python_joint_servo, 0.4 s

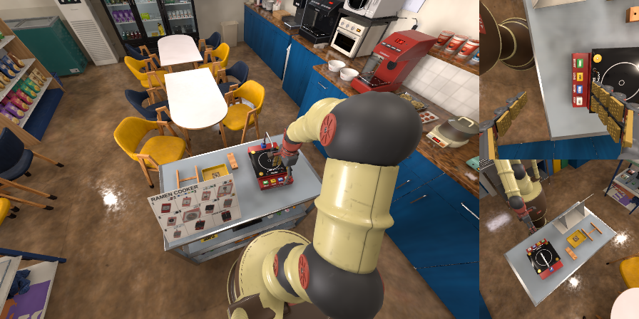R joints 26 -7 41 106 0 40 69, 419 -187 278, 0 0 -100, 100 -9 0, 109. Torso joints 381. Base. Head -19 53. Camera 47 165 1015, 57 -20 -80, -33 -95 0
arm.servo_j([0.451, -0.126, 0.714, 1.855, -0.001, 0.696, 1.213])
arm.gripper.move(0.109)
torso.move(0.381)
base.move(0.000, 0.000, 0.000)
head.move(-0.332, 0.923)

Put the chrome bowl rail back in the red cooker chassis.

arm.servo_j([0.453, -0.127, 0.713, 1.857, -0.001, 0.697, 1.211])
